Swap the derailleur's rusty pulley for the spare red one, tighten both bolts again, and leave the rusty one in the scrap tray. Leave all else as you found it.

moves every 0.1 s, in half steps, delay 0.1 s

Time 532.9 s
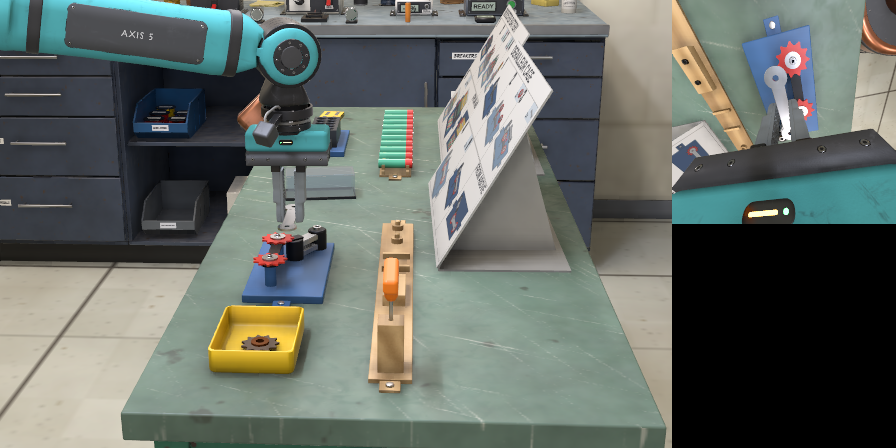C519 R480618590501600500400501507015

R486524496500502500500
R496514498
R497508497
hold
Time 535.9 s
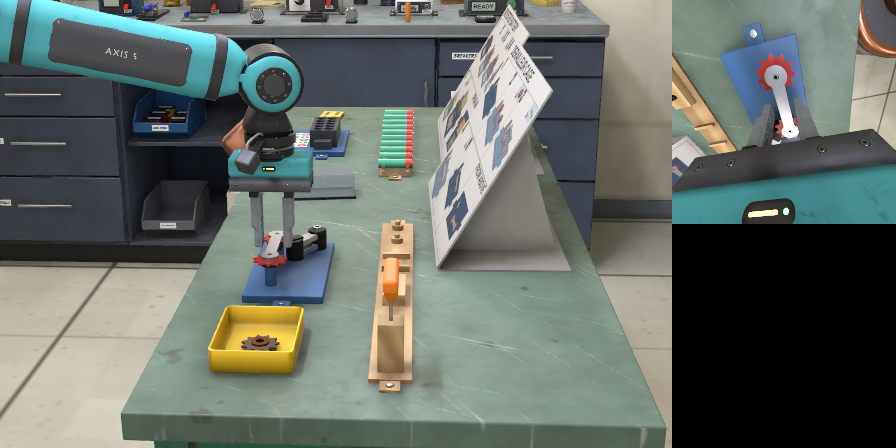C519 R477624589500600500400500508022

R540452478
R564462466
R588476451
R600488443
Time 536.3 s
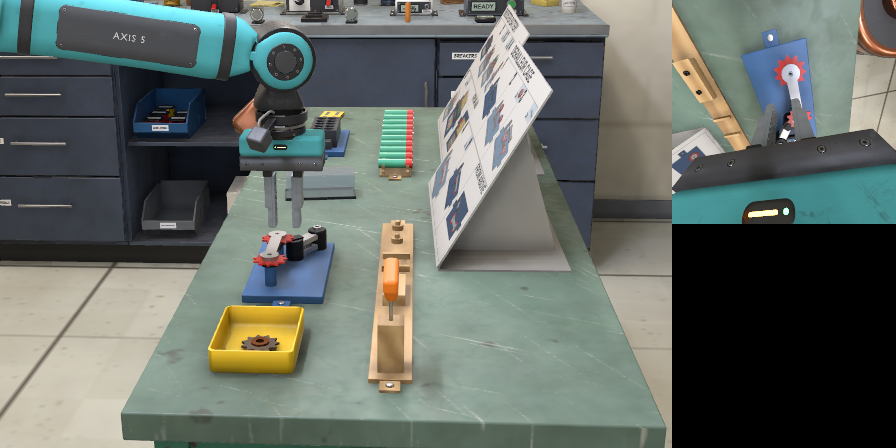C519 R485616585500600500400500507022

R605496436
R607500437
R603510442
R594520447
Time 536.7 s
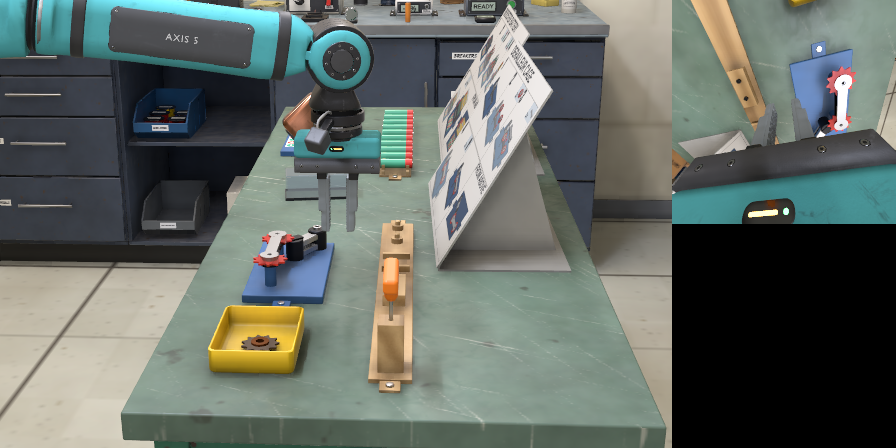C519 R505616575500600500400500508022

R574532460
R549540471
R523536486
R509528493
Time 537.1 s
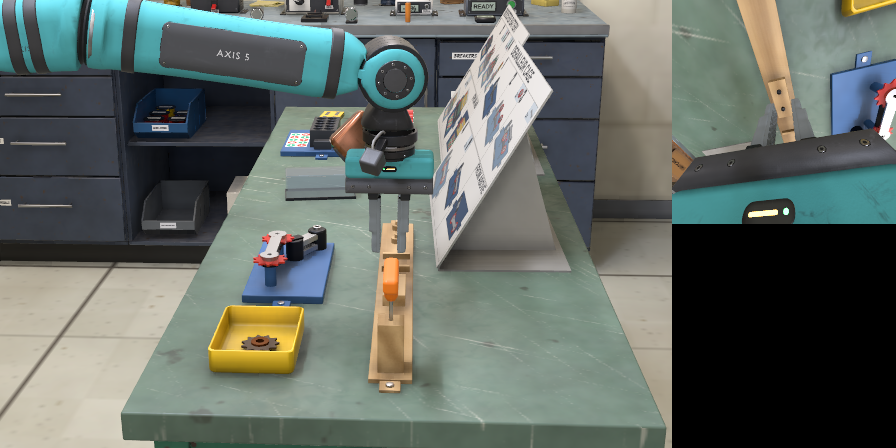C519 R518622568500600500400500508022

R500516500
R497508501
R497502501
R497500501
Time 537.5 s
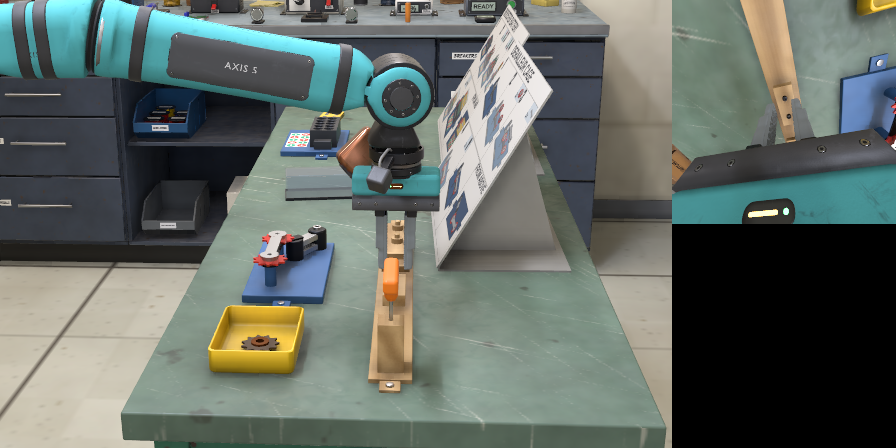C519 R518626568500600500400500508022

hold
hold
hold
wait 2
R496512498
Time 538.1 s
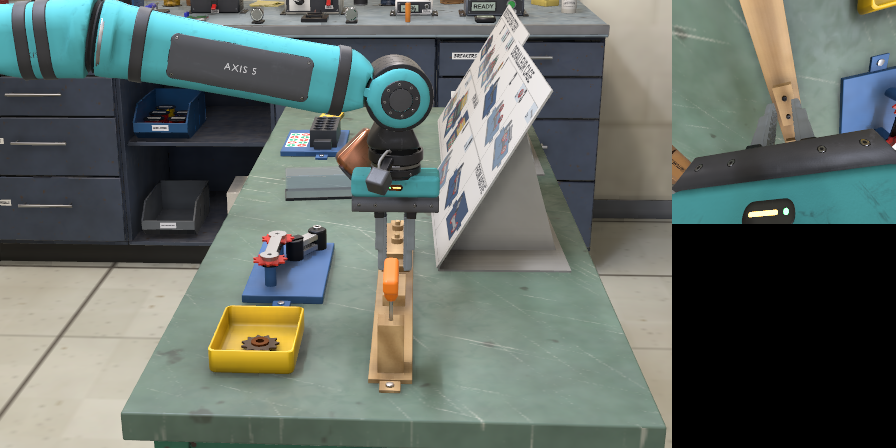C519 R518626568500600500400500508022

R496526498
R496536500
R496532500
R496522498
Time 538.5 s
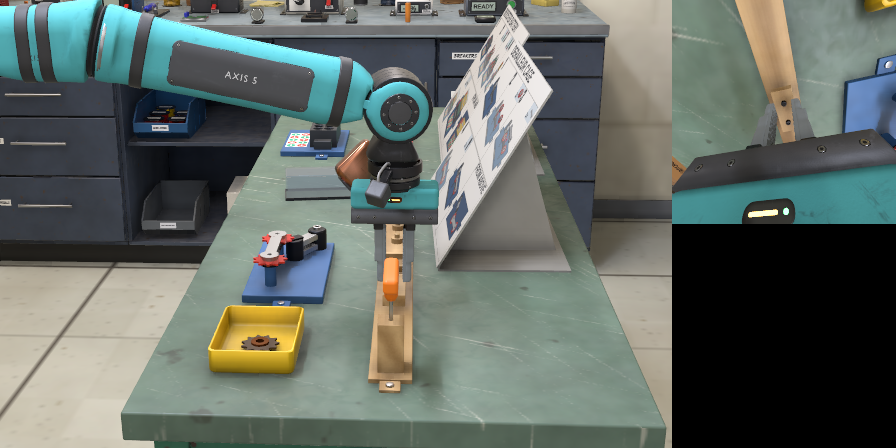C519 R518631568500600500400500508022

R499510497
R498504499
hold
R496500500500500500478
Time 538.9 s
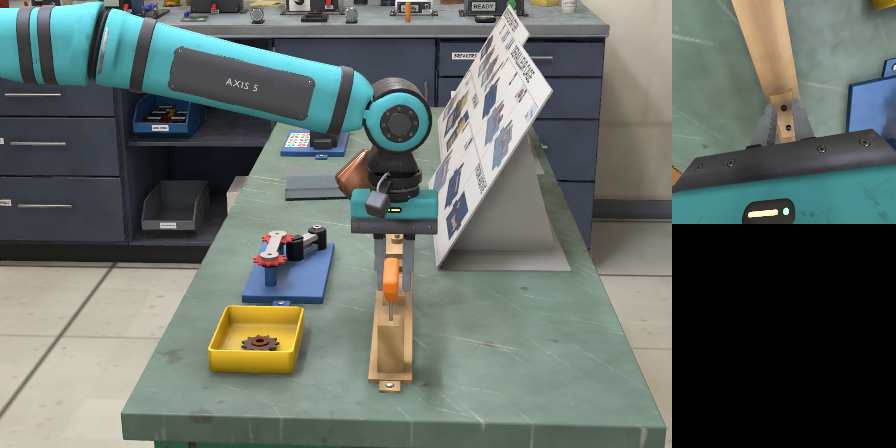C519 R518633568500600500400500508022

hold
R498498499
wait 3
R498494499
R499490497
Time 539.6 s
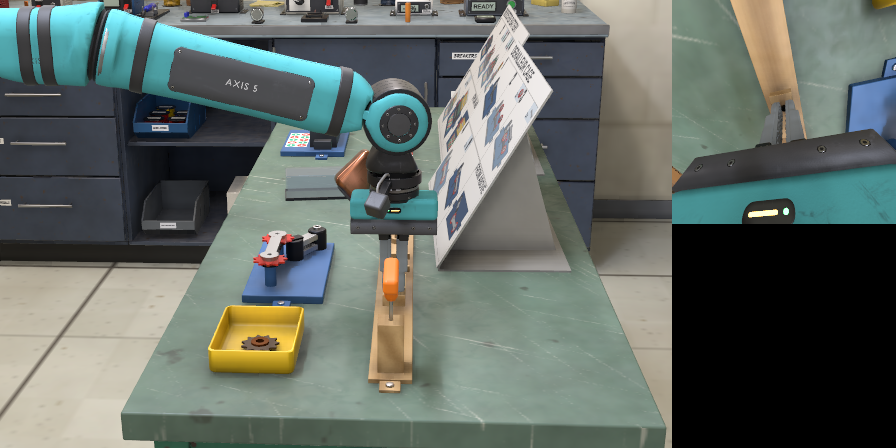C519 R518633568500600500400500508007

R499484497
R499482497
R498476499
R498470499
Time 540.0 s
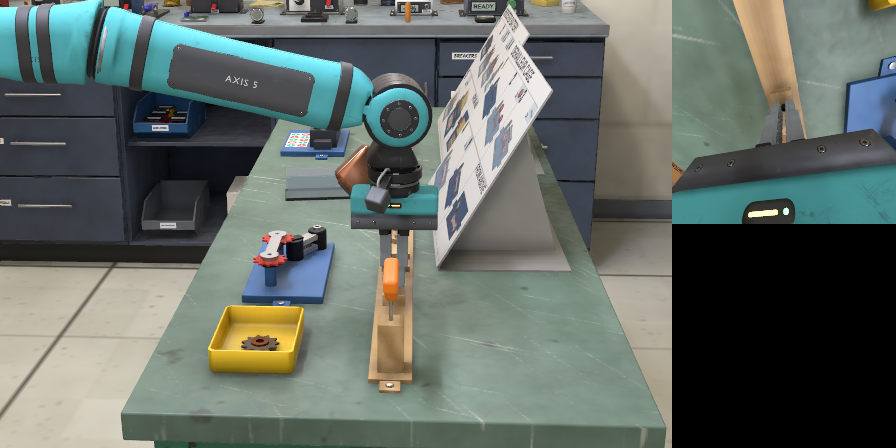C519 R518631568500600500400500508007

R499460502
R496450505
R485444515
R471442527
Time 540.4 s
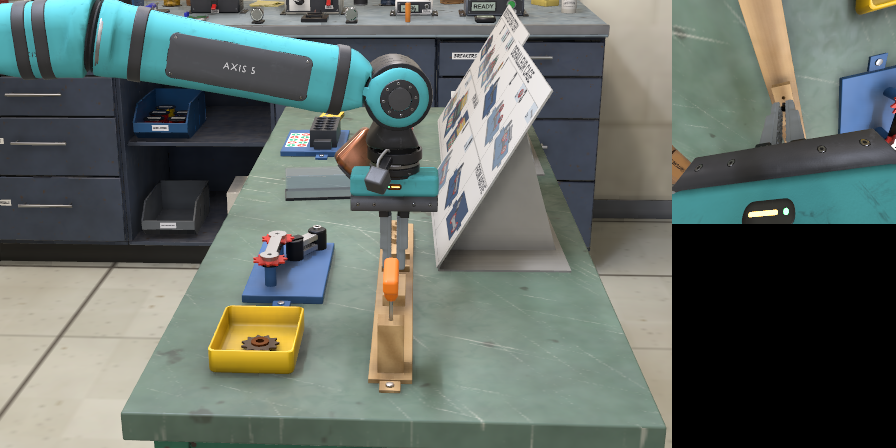C519 R517623568500600500400500508007

R451450544
R433460561
R415474573
R405486575
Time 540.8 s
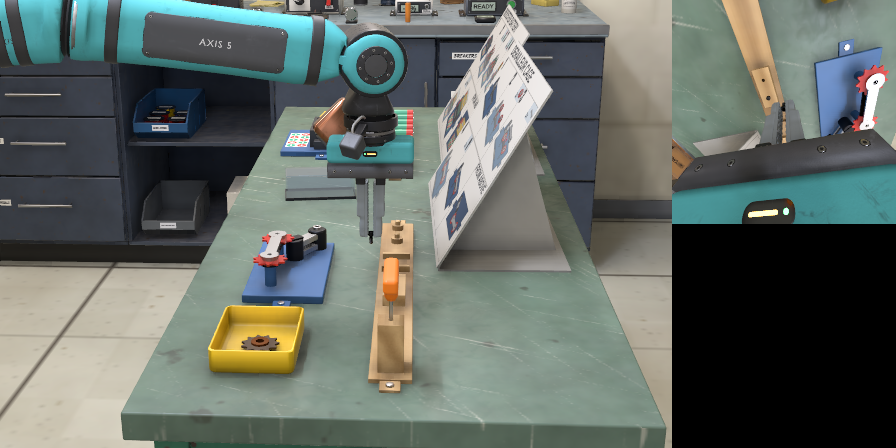C519 R507615578501600499400501508007

R402494573
R402496572
R406496569
R411500567
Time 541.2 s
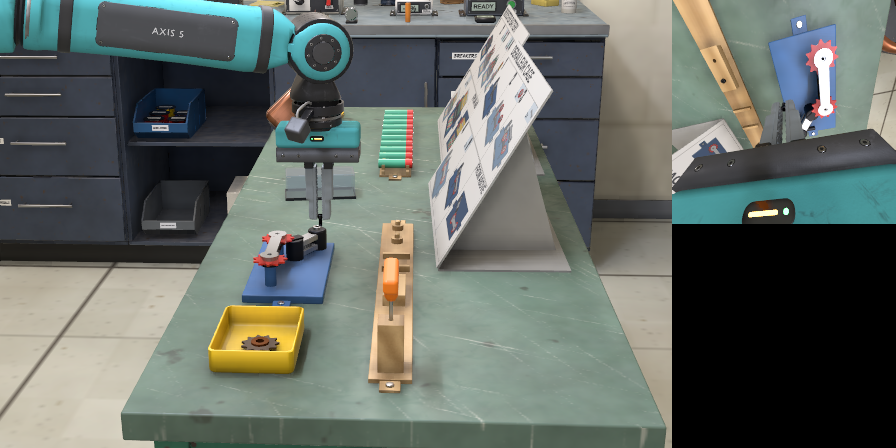C519 R489615591501600499400501508007

R426502556
R447506543
R469512522
R483514508
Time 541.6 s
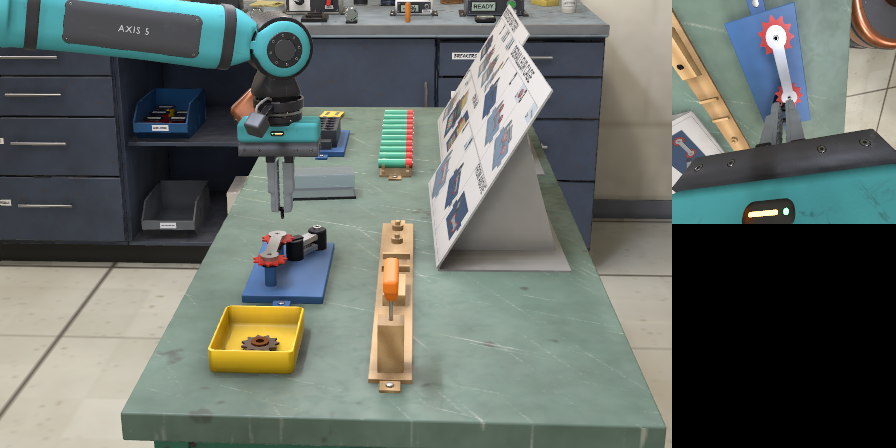C519 R479616600501600500400501508007

R494512500
R496508498
hold
hold
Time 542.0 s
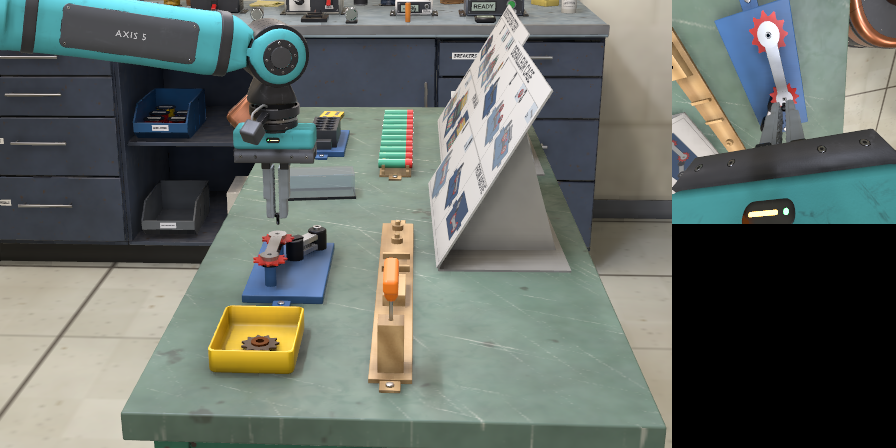C519 R478619600500600500400500508007

R498498499
hold
R498500499
hold
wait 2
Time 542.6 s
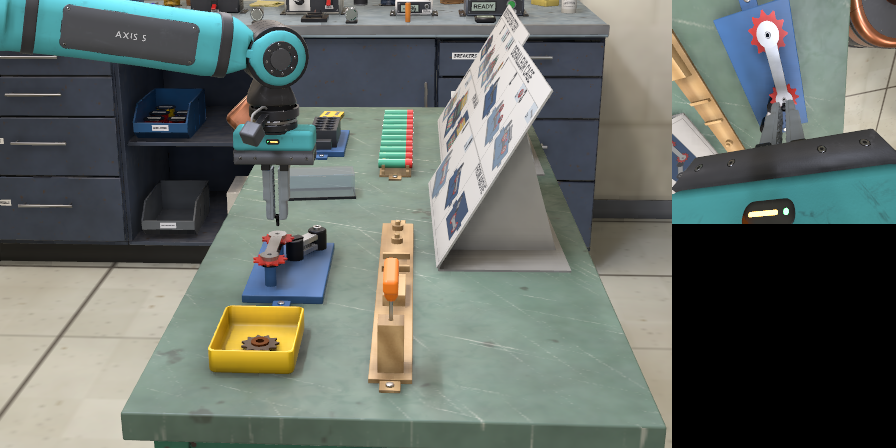C519 R478619600500600500400500508007

R498504499
R496510500
R496512500
R498510499
R499506497
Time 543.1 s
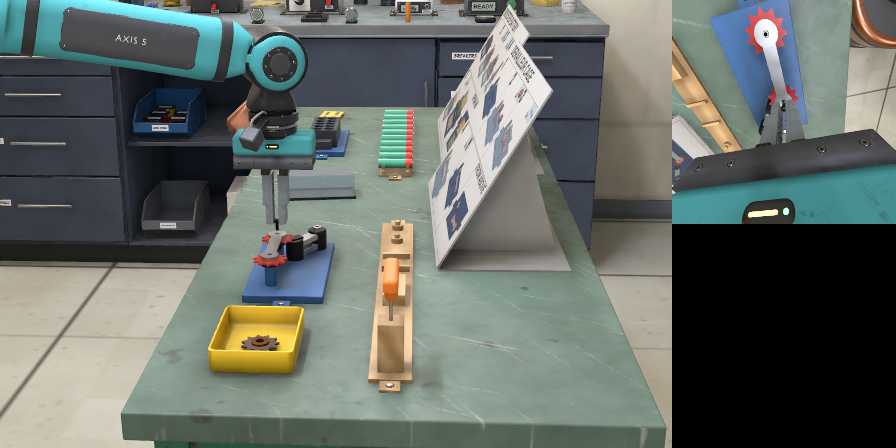C519 R478621600500600500400500508007

R499506497
R498506499
R498506499
hold
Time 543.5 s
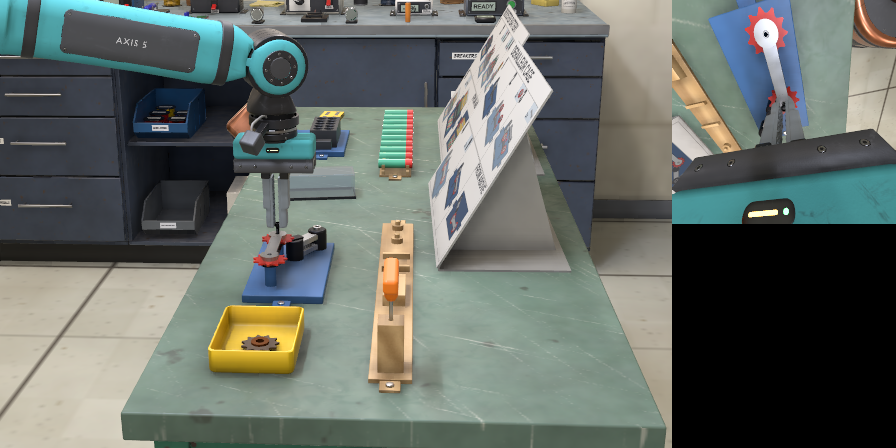C519 R478622600500600500400500508007

hold
R498500499
R499494497
hold
R498496499
R496500498
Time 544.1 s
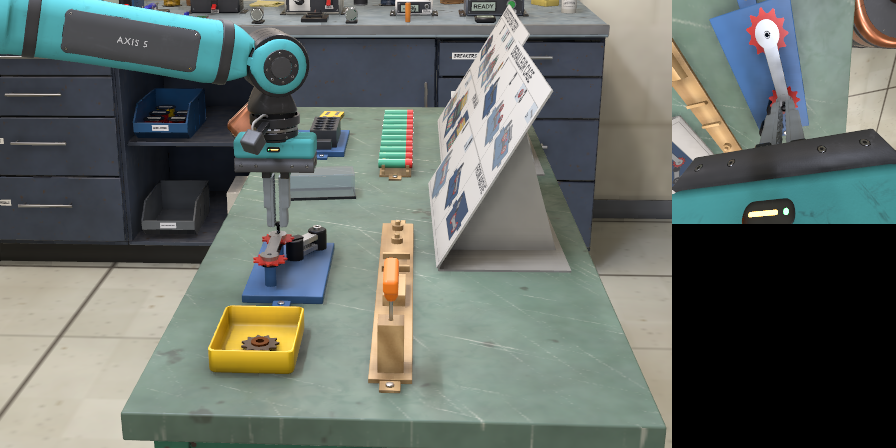C519 R478622600500600500400500508007

R498502499
R499504497
R499504497
R501504498
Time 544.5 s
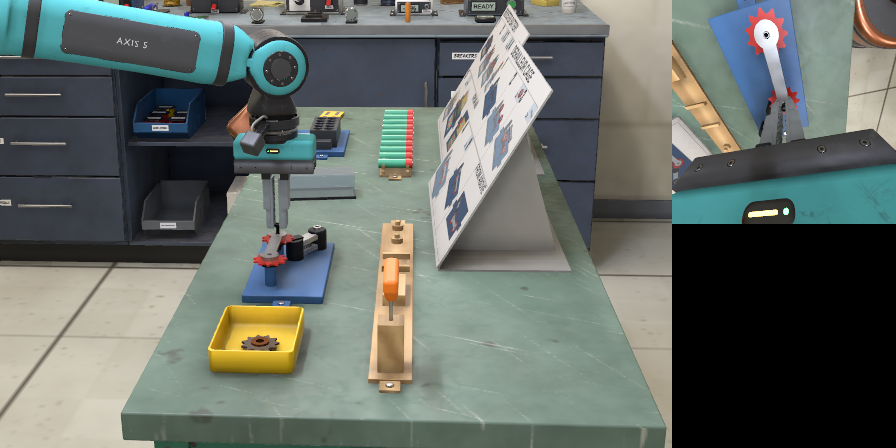C519 R478623600500600500400500508007

hold
hold
hold
R499500497
R498504499
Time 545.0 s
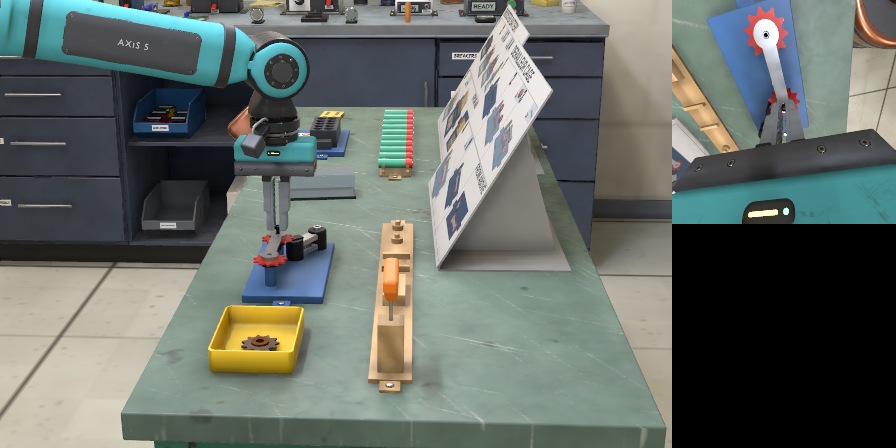C519 R478623600500600500400500508007

R498504499
R498502499499508497500
R498500499501544498500
R498498499501586498500
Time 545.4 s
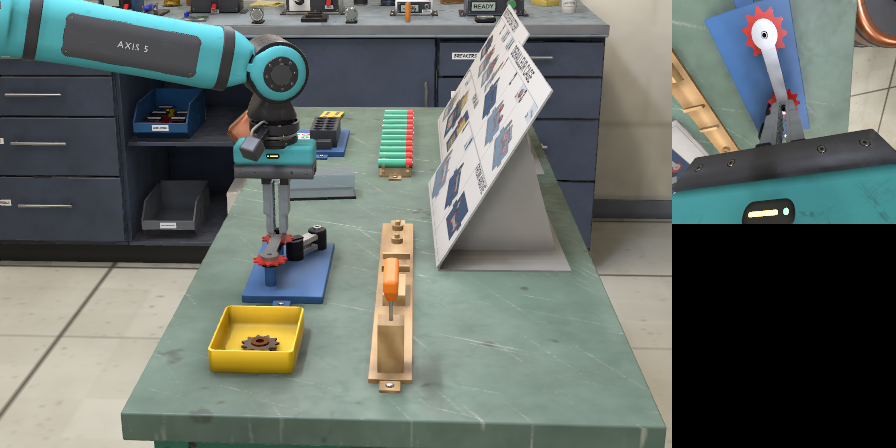C519 R478624600500600500401500515007

R498498499500616500500
R498498499500626500500
R498498499501626498500
R498498499501626498500
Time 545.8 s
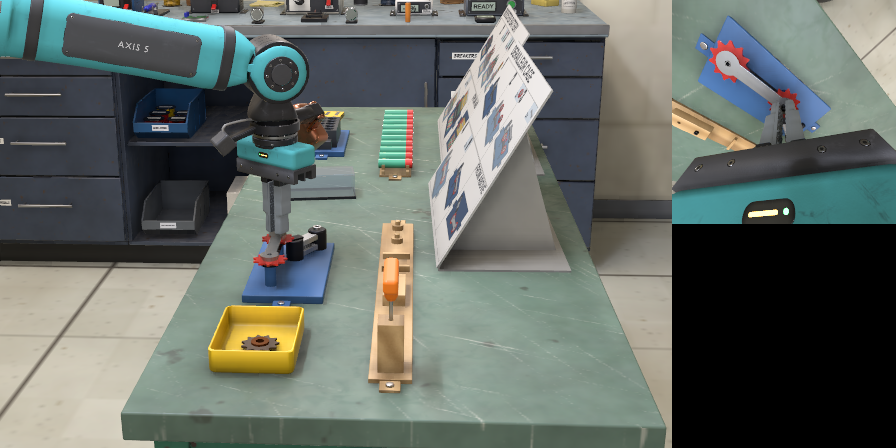C519 R478624600500600500439500579007

R499498497499626497500
R499498497498626499500
R499498497499626497500
R498498499499620497500
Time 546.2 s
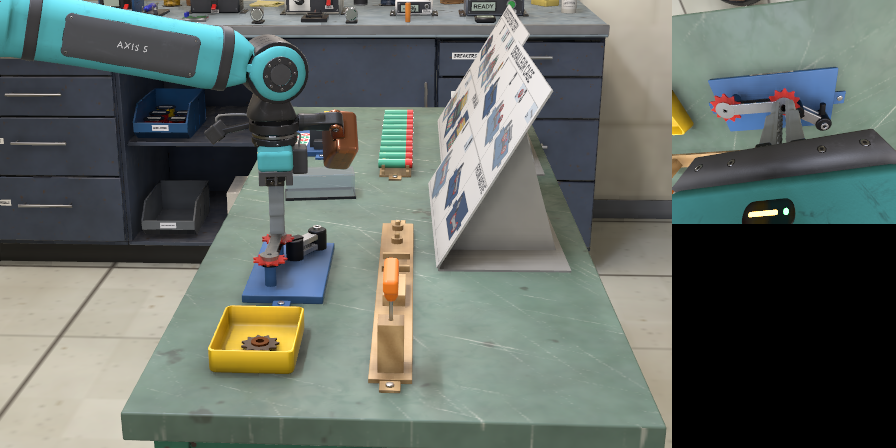C519 R478624600500600500514500599007

R498498499499582497500
R498498499500542500515
hold
hold
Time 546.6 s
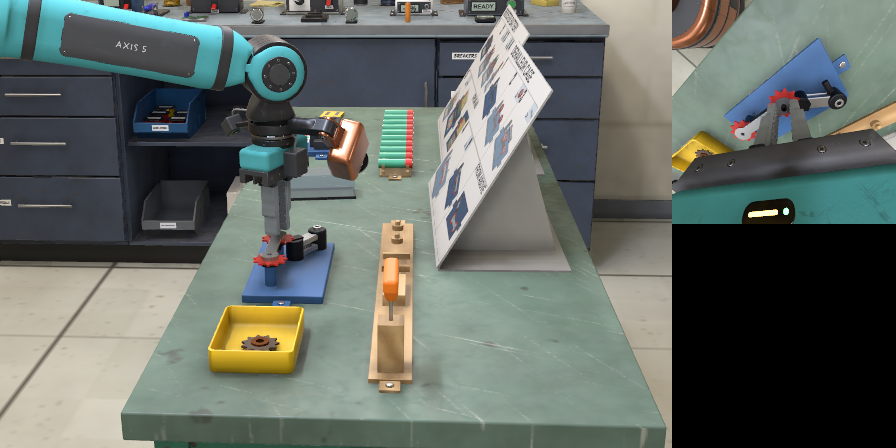C519 R478624599500600500550500587022

hold
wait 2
R498486499
R498474499500496500500
R504462495500486500500
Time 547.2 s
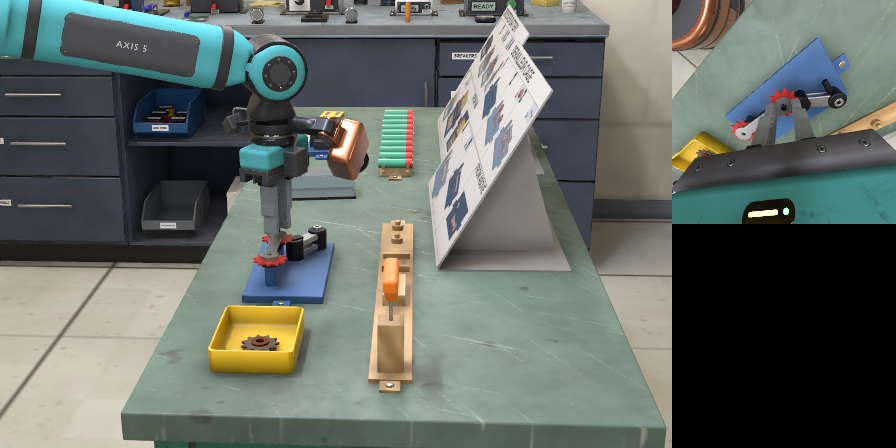C519 R478622599500600500549500587022

R513460490500470500500
R535464480500446500500
R556472470500424500500
R575482456500406500500
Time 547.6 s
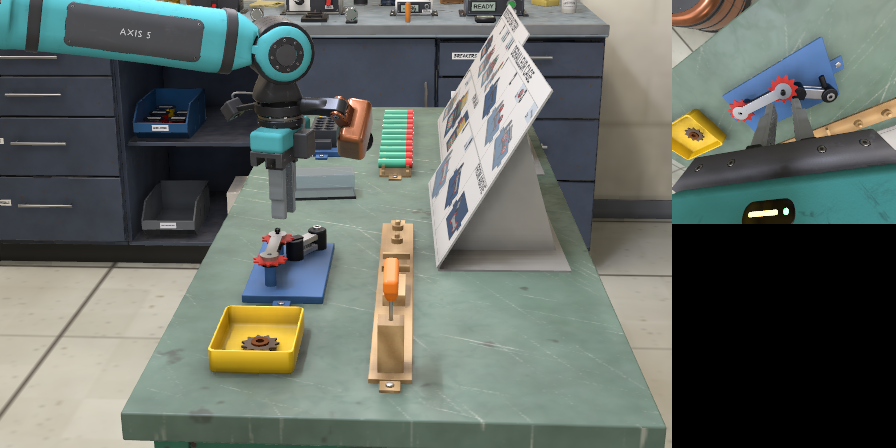C519 R484616597500600500521500598022

R584492451500396500500
R585496447500390500500
R584500446500388500500
R582500444500388500500
